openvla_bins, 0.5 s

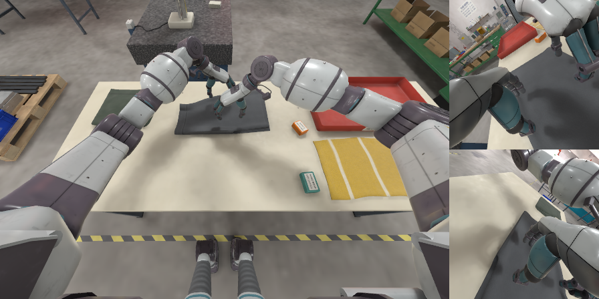R 28 -163 716, 0 46 89, -100 4 -2, 80, tips 22 8 154, 30 108 155, 6 109 154. L -24 -298 806, 1 47 89, -100 8 -4, 80, tips 21 -8 153, 30 -108 155, 6 -108 154. Base. Head 0 62. Camera 632, 0 -47 -88

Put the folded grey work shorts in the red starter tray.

113 145 132 128 129 131 171 128 128 128 128 128 128 128 128 128 146 134 135 128 133 138 172 128 128 128 128 128 128 128 128 128 128 128 128 128 128
